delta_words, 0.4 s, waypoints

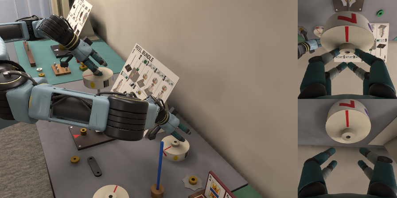R 152 663 826, 56 73 39, -57 0 82, 55, tips 18 -36 131, 19 36 131, -19 35 131, -19 -35 131. L -162 453 936, 61 74 28, -43 0 90, 29, tips 18 22 131, 19 -23 131, -19 -8 127, -19 8 128. Base. Camera 768, 3 53 85, 100 -5 0

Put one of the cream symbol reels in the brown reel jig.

R right 0 tipaway 0t500500500i500500500m500500500r500501500 L down 15 away 1 tipaway 0 close 14t500494498i499510497m500496501r500504501 B500500500
